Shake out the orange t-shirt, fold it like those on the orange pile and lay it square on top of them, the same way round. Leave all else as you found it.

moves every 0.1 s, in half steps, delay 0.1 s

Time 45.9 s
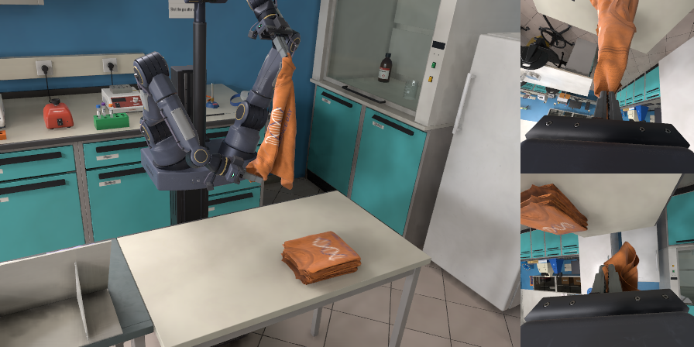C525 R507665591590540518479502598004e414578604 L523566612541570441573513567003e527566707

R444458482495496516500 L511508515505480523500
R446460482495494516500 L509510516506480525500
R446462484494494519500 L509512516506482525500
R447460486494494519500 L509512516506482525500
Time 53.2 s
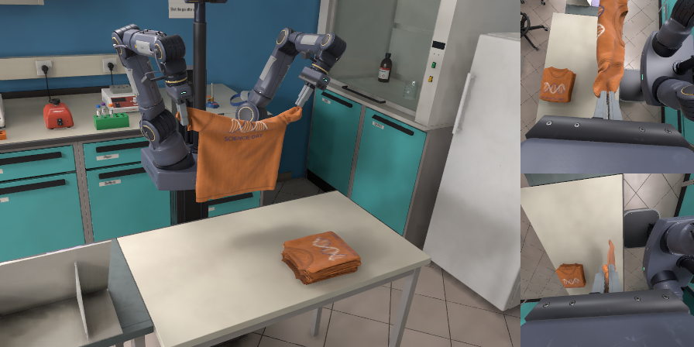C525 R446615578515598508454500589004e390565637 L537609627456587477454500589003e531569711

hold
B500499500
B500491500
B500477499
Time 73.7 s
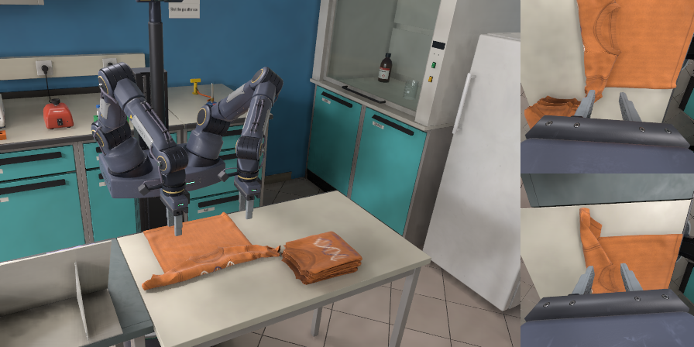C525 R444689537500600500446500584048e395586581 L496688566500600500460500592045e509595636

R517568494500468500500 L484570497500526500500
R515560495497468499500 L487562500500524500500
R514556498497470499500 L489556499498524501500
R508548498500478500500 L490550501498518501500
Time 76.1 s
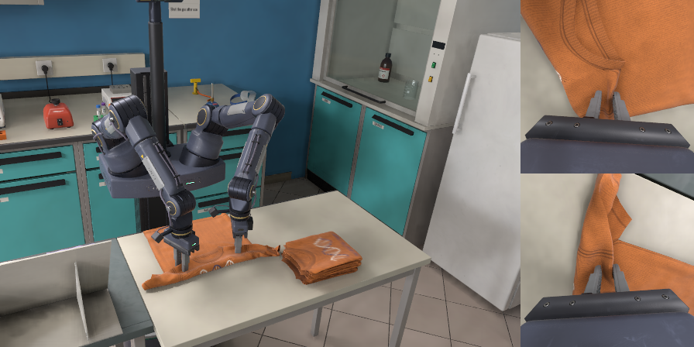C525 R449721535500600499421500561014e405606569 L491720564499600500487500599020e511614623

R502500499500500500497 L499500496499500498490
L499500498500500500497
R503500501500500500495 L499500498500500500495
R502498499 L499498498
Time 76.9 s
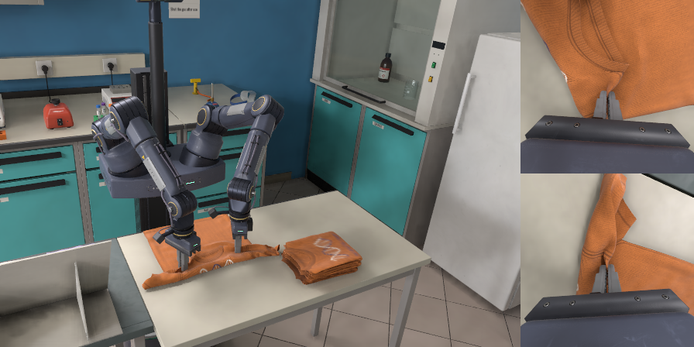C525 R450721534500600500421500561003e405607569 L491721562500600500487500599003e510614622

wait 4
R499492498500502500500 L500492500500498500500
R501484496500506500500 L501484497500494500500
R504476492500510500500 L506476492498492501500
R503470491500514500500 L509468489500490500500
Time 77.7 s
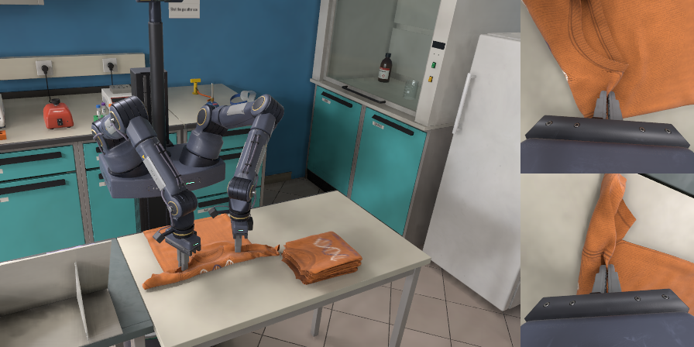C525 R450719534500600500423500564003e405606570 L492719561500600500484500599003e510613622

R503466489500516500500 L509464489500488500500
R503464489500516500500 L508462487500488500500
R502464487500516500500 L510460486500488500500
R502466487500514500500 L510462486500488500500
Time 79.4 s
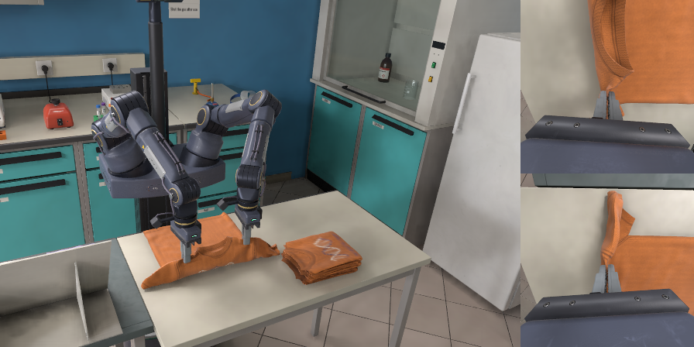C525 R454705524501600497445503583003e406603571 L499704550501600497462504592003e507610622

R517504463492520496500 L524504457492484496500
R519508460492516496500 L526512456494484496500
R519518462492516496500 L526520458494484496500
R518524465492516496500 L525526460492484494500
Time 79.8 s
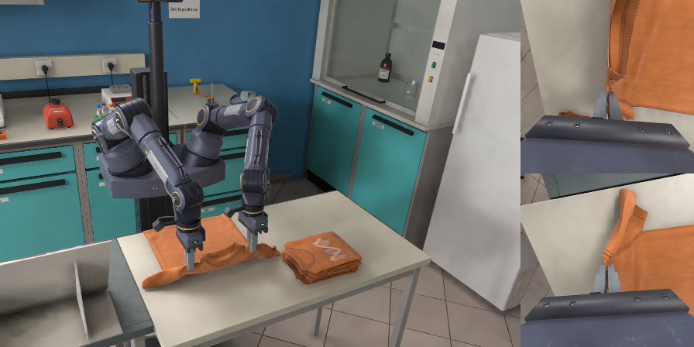C525 R459706515503600492457509590003e409609570 L504705540504600492450509586003e504615617

R515528470492514496500 L522532465492486494500
R512528473493512498500 L518534471494488496500e491548478
R509534476493512498500 L513540475494488496500e490552476
R508540479493512498500 L511544475494488496500
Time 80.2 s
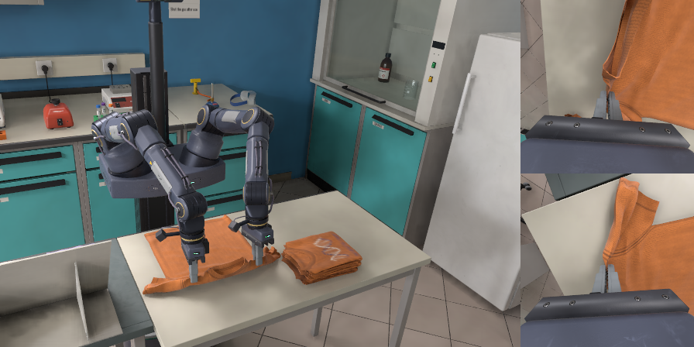C525 R462712508504599487467514593003e413617568 L509711532508599489442514580003e502624612

R503536482495508497500 L507538483497492497500
R500526487496506499500 L503526491497494497500
R498514494 L501514496
L498504501
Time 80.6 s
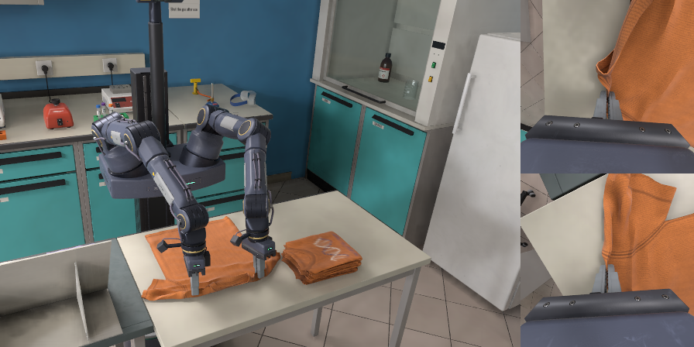C525 R463719504504599484473517595003e415625567 L510719528511599487437517576003e499632609

hold
R499500503
hold
R499500503500500500514 L501500502500500500510
R498498501500500500510
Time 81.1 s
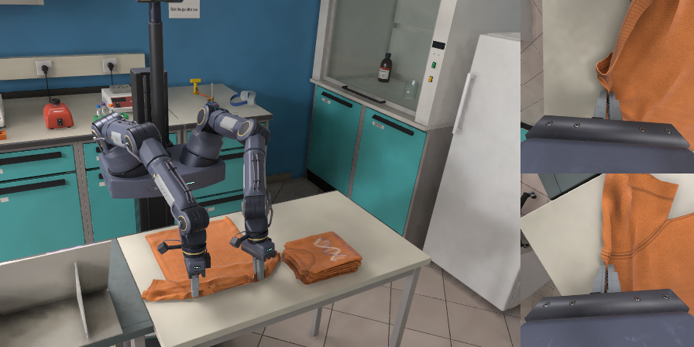C525 R463720504504598483474517595003e415625567 L510720528511598486437518576003e499632608

L499498503
hold
L499498503
hold
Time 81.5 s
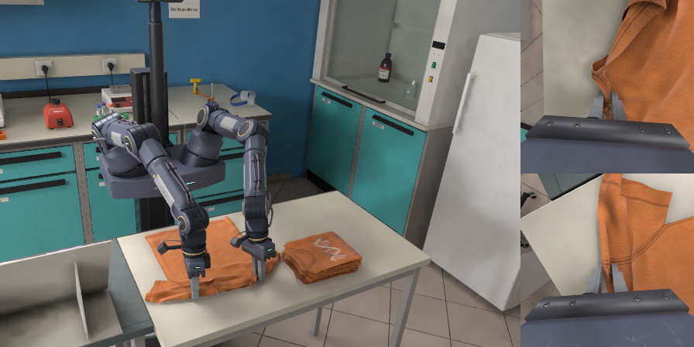C525 R463720504504599483474517595015e415626567 L510720528511598486437518576013e499632608

hold
R499498503
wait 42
R499498503500500500513 L499498503500500500513
hold
hold
hold
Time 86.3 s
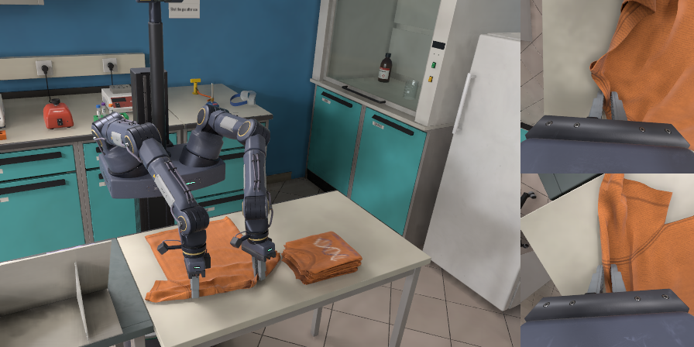C525 R463720504504599483474517595013e415626567 L510720528511598486437518576013e499632608

hold
hold
hold
hold
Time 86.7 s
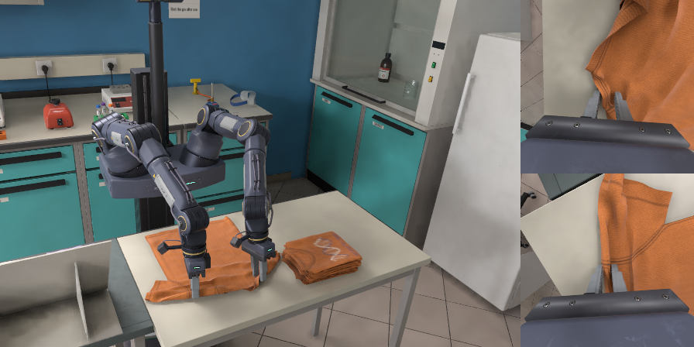C525 R463720504504599483474517595023e415626567 L510720528511598486437518576026e499632608

hold
hold
hold
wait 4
R497482503500500500504 L497478505500500500504
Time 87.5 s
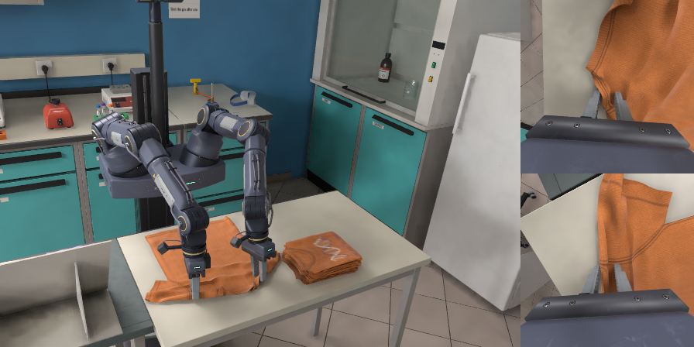C525 R463720504504599483474517595026e415626567 L510720528511598486437518576026e499632608

R495462504 L496456508
R496434508 L494430508
R495420512500500500507 L493420511500500500507
R493414517503496501500 L494414519503504501500
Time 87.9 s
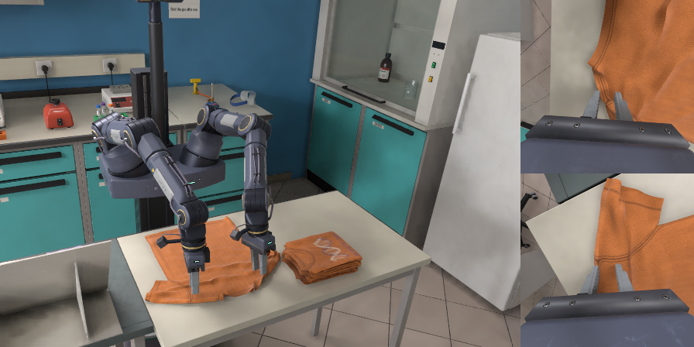C525 R463713504504599483474517595030e414620568 L510712528511598486437518576026e500626610

R487420523507492502500 L490418526506508504500
R481422527509490503500 L487422532508510506500e512462524
R478418530509490503505 L486418534508512506505
R472420538508490504500e476444523 L488420542508512504500
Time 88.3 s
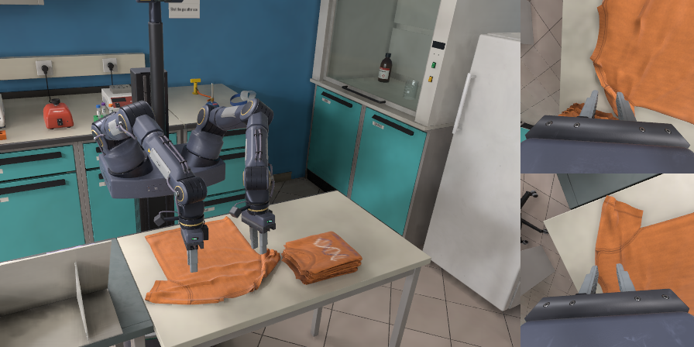C525 R461696508504599487469513594033e410608571 L508695533508599489440514579033e501615615

R466426545508490504503e471440528 L484422549508510504503
R463426550509490503500 L483424558508510506500
R462426552509490503503 L480426563508510506500
R460430559509490503500 L480432567508510506500
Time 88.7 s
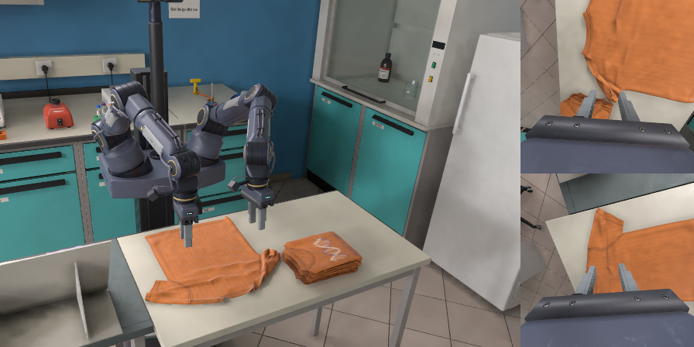C525 R455680517502600493462507592041e403595576 L505679543504600494447508584041e504603623

R458432564509490503500 L481438571508510506504
R463450556507492502500 L486452561506508504500
R472468543505494503500 L488462548505506503500
R484486522503496501500 L492480526
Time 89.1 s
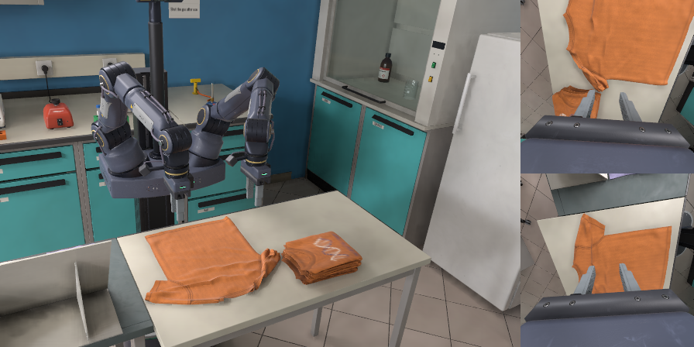C525 R447667529501600499456502590044e394583583 L502666556501600498452502588045e505592634

R494494508503498501504 L497492509
hold
R500500500500500500500
R498500501500500500497
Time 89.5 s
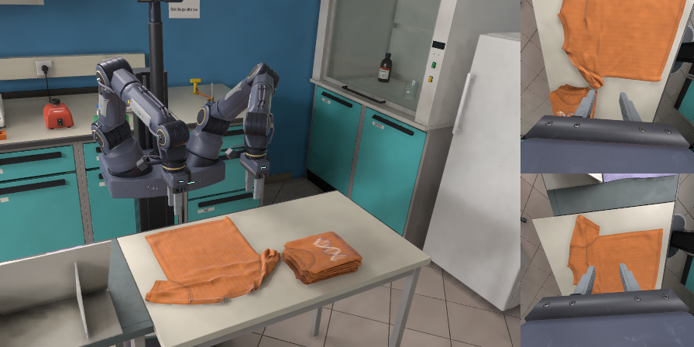C525 R445665532500600500454500589048e392581585 L501664559500600500454501589045e505590637

hold
R499498503
hold
hold
B504500500
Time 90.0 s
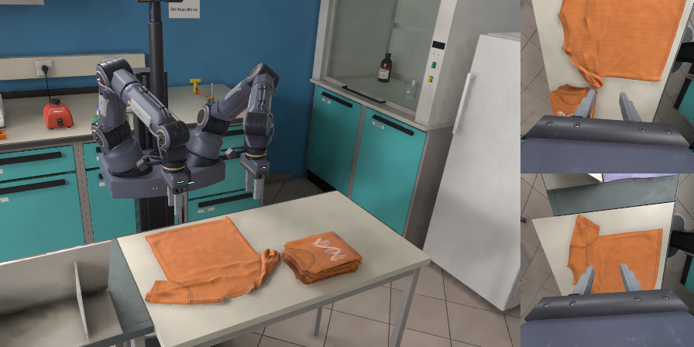C525 R445665532500600501454499589048e392582584 L501664559500600500454500589045e505590637

B515500500
B529500500
R503504495500500500500 B535500500
B529500500
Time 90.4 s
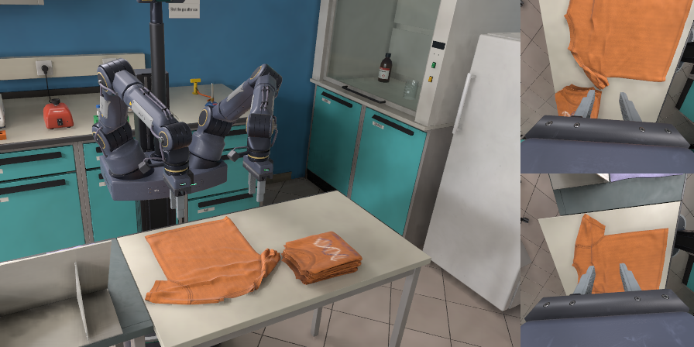C525 R450666523500600501454500589045e397582576 L506664550500600500454500589045e509591628

B515500500
hold
R493492511
hold
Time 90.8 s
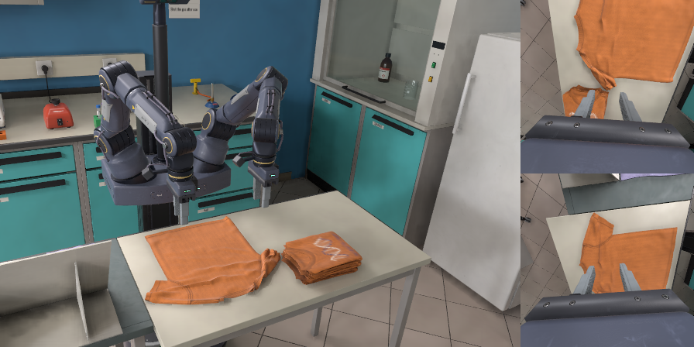C525 R451665520500600500454500589045e398581573 L507663548500600499453501589045e511590625

hold
hold
hold
hold
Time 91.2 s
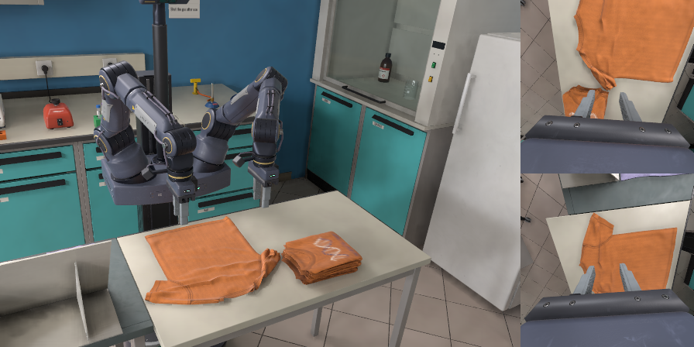C525 R451665520500600500454500589045e398582573 L508664547500600500454500589045e511590625

R501498502500506500500 L493500517500506500500
R507498502500514500500 L485502532501512502500
R514498504500524500500 L477502552501520502500
R516498505500530500503 L470502564501526502503
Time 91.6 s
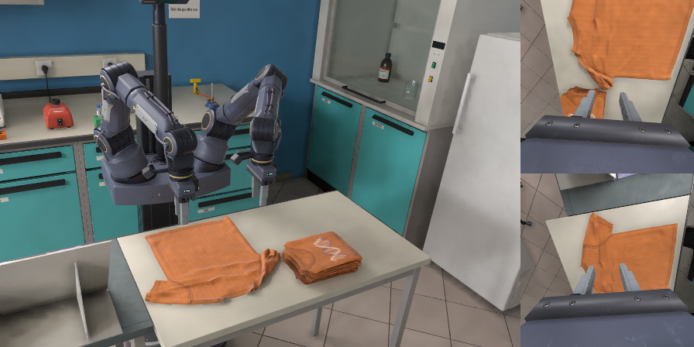C525 R452665520500600500460500592045e399582573 L506664551500600500459500591045e512589627

R517498507500534500500 L466506572503528501500
R520498508500536500500 L466510572503530503500
R520500510500534500500 L469512567501530504496e507486542
R520502510500534500494 L470512564501528504500e507488540
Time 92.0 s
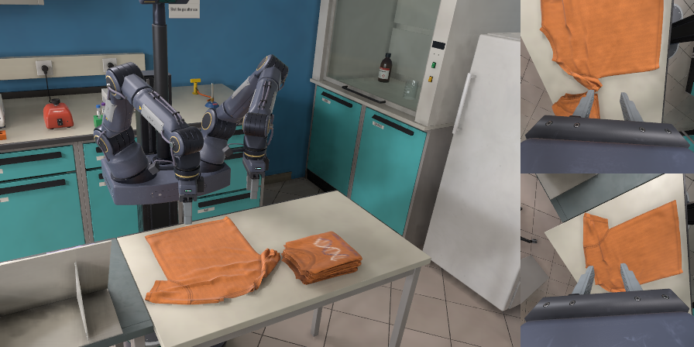C525 R456665521500600501484499599048e403582574 L500666566498600501479498598048e512583637

R522502510498534501500 L471512560503528503500e503488535
R522502510498534501500 L470510556503528503500e499488530
R525502511500534500504 L472512555503530501500e501490529
R525500511499534498490 L473512553501530502500
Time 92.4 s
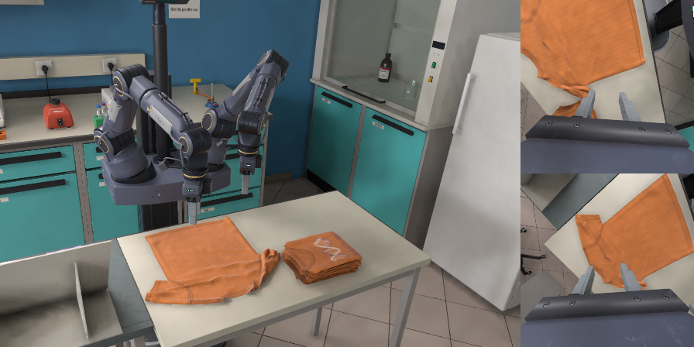C525 R461666523500600500509500600042e407584575 L494669578497600503499497600044e513580646

R525500511499534498500 L476514550501528504500
R526500515500534500500 L477514547503528503503
R526500515500534500500 L481514544503528501500
R528500514500532500508 L484512543503528501500
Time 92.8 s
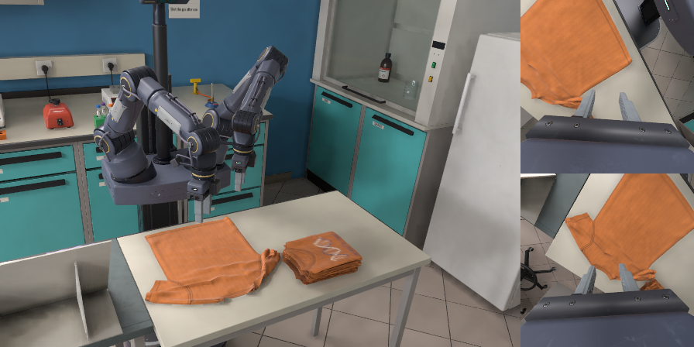C525 R467666525500600500533500594038e412585577 L489672588496600505521496598044e512578652

R528500514500534500500 L486512540503528503500
R526500517500534500500 L486514536501528504495
R527500519499532498500 L486516530501526504500
R530502520499534498500 L487516525503526501500
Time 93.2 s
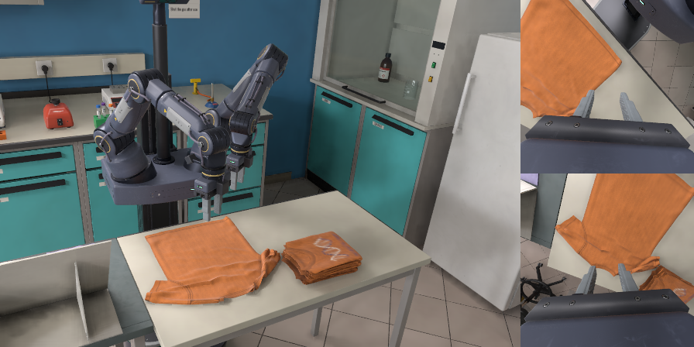C525 R473667528500600500555500584040e417587579 L487675596495600507540496592047e512577655

R533506519499534498500 L488518521503522503500
R533510519501534497500 L490518520501518504500
R534512521501534497503 L490520522501516504500
R532514521501534497497 L488520523501516504500
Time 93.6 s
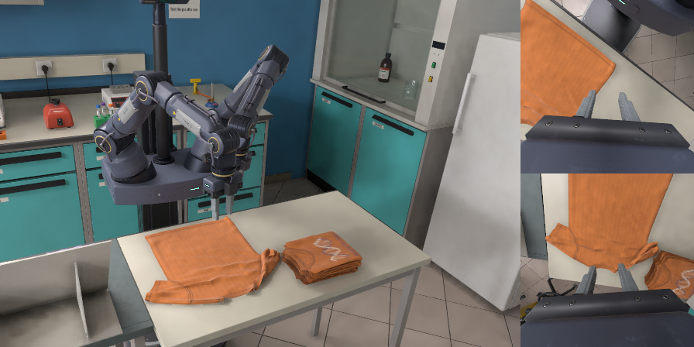C525 R481668531501600500574499567040e422589581 L485679601494599509554495584042e513578655

R532520521499532498500 L490522520501518504500
R533526523499532496500 L493524517501518504503
R535528529501534496500 L493526517501516504500e519518488
R535530531501534496495 L493526517503516503500
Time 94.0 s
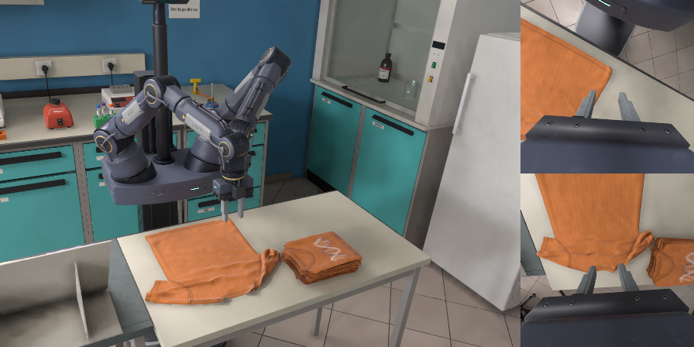C525 R488673536503600500588498547037e428592584 L484685604493599511564496577043e515579655

R539532529499534498500 L492526515501516504495
R541536529499534498500 L490530516501516504500
R541538531501532496500 L490528516501516504500
R540542531501534496500 L492528513501518504504
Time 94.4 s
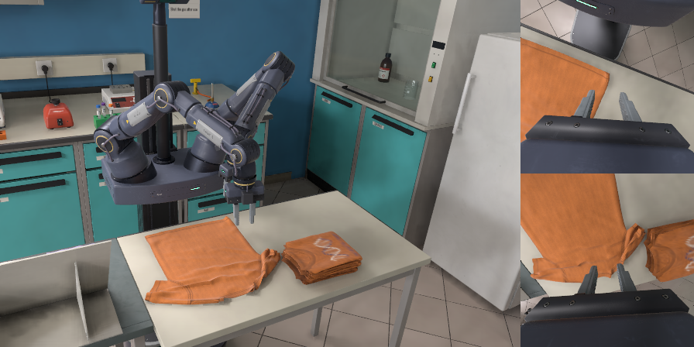C525 R497680542504600499597496524036e434596587 L483691608491599513573497569043e518582652

R542546533501534496500 L491530511501518504500
R542548533501534497503 L493532511503516501500
R544546532499534498500 L495530510503516501500
R544546532499532496497 L495530510501516504500
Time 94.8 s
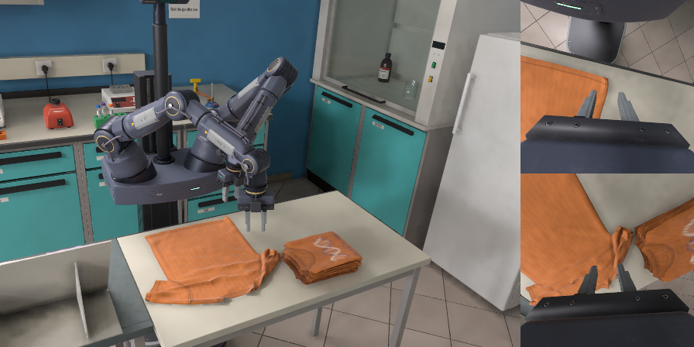C525 R507690548506600498600494499037e441603590 L482697610491598516581498559039e521586647

R545546536501532496500 L495532512501516504500
R545548536501534496500 L497536509501516504503e520532479
R538540532499528498500 L497528505501514504500e517530482
R525532526499520498500 L499520503501510502500e512522486
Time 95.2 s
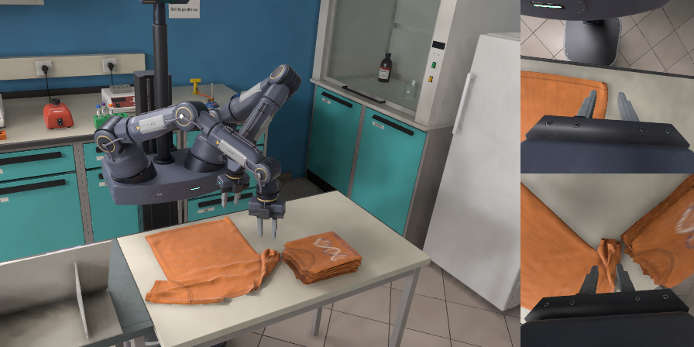C525 R517700555507600497597492476033e448613594 L481705612490598518587500549039e524591643

R511514513
L496502499500502500503
R498498501 L496498499500500500496
L498498501
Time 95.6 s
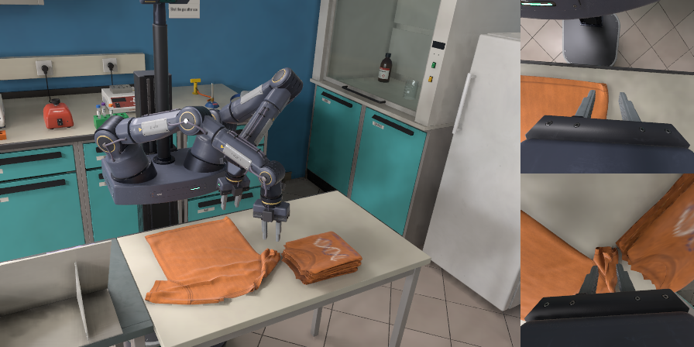C525 R519703557508600496595492470033e451618596 L481706612490598519589500546043e526594641

hold
L498500501500500500505
hold
hold
hold
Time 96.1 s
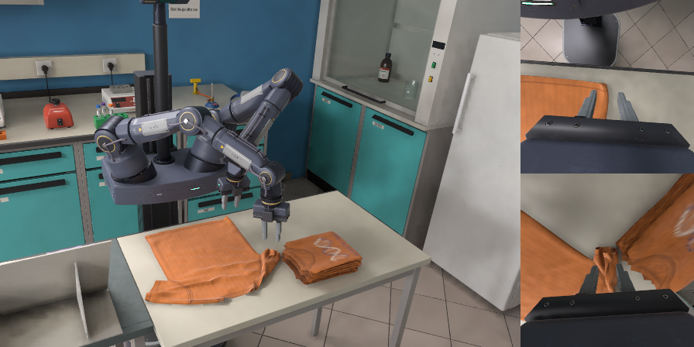C525 R519704557508600496595492470033e451618596 L481706612490598519589500546038e526594641

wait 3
L496498499
hold
L498498501
hold
L498500501
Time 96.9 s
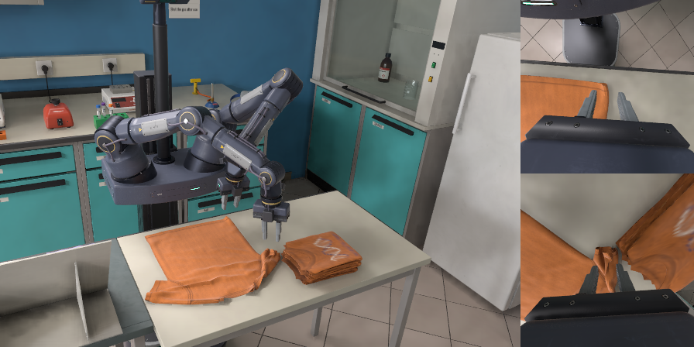C525 R519704557508600496595492470033e451618596 L481706612490598519589500546038e526594641

R499506503 L496506499
R499516503 L497514497
R498526501500502500500 L497524497
R498532501 L497530497499500498500
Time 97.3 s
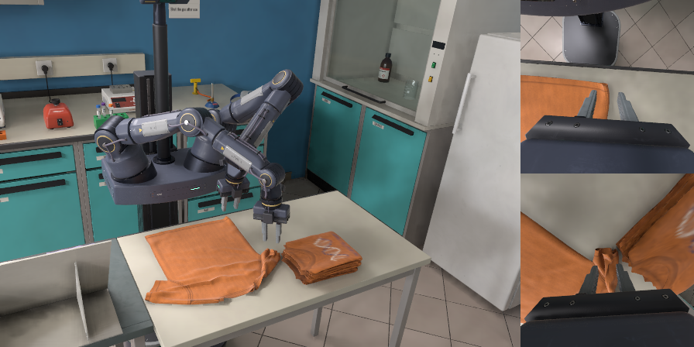C525 R520706558507600496595492470033e451619596 L481708611490598519589500546038e526595640

R498536501 L497532497
R500538500499500498504 L497530499
R501536497 L496532499
R500534500 L494532500
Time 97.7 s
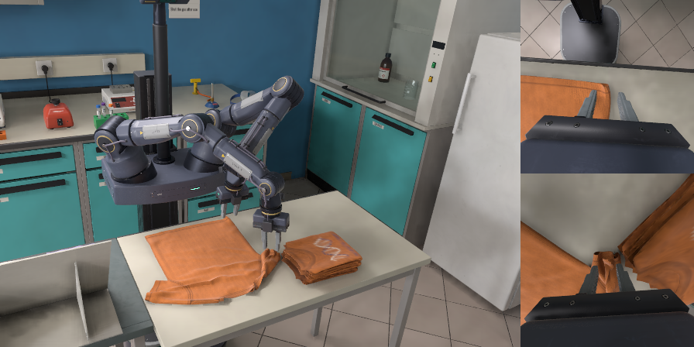C525 R520714557508600496595491469033e452623595 L481715611490598519589500546038e527600634

R498528501 L496526499
R497520503 L496516499e505518490
R496508501500500500496 L496508501
L496502501500502500500
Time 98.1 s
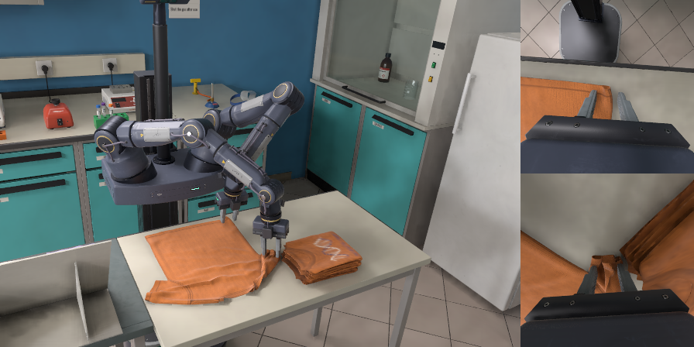C525 R520720557508600496595491469037e453628595 L480720610490598519589500546038e527604630

R498498501
L498498501
hold
hold
hold
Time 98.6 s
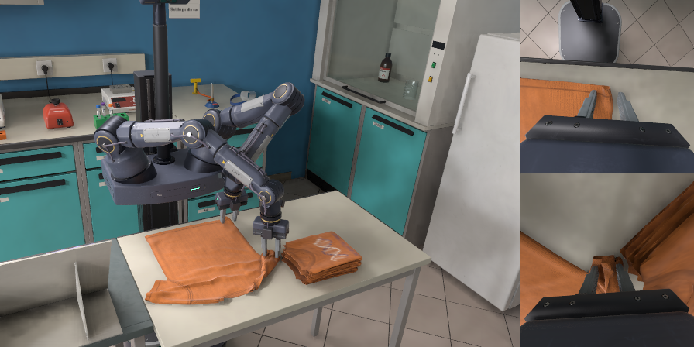C525 R520720557508600496595491469033e453628595 L480720610490598519589500546038e527604630

hold
R498498501500500500494 L496498499499500498494
R498498501500500500490 L493498498499500498487
L493500498500500500500
R496498501500500500490 L493500498500500500481
R496498501500500500492
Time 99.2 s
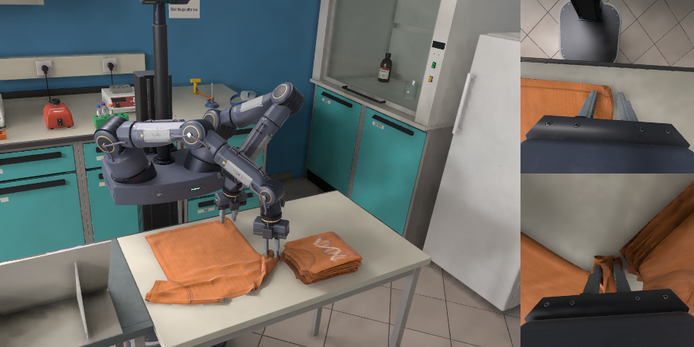C525 R520720557508600496595492469023e453629595 L480720610491598519589500546030e527604629

R496498501500500500490 L496500499500500500490
L496500499500500500490
R498498501499500498497 L495500497500500500497
L493500498
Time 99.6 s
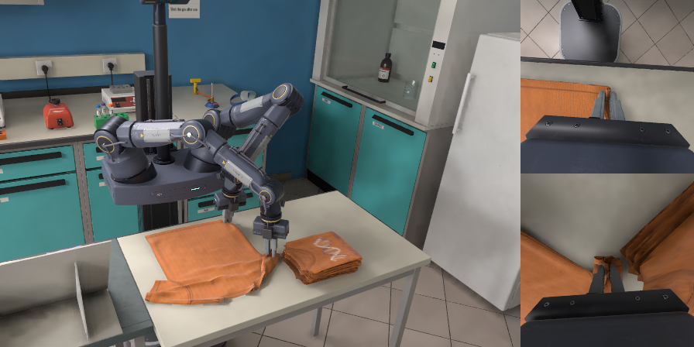C525 R520720557507600496595492469010e453628595 L479721610491598519589500546008e527605629

R498498501502500499495 L493500498
L494500500
R496498501500500500500 L494500500
R496498501 L494500502
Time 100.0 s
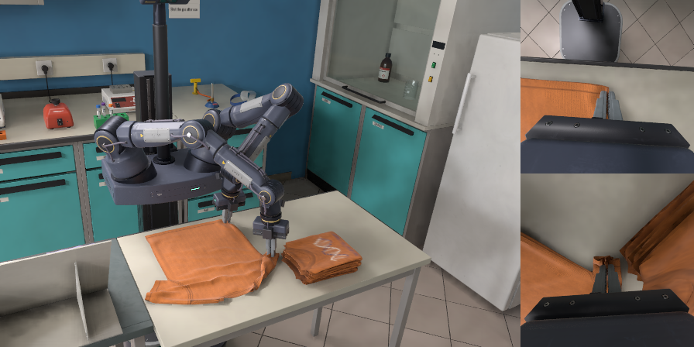C525 R520720557508600497595491469003e453628594 L478721609491598519589500546003e526605628

hold
hold
hold
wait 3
R497484499500496500500 L496494501
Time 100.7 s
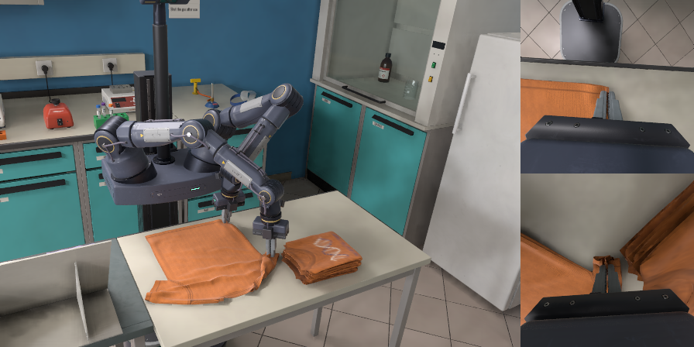C525 R520720557508600496595491469003e453628594 L478721609491598519589500545003e526605628

R498468494498488501500 L496490499501498497500
R497446490498480501500 L494484500503498495500
R496434487498474501500 L493478498503500495500
R493432483498472501500 L491476499503500495500
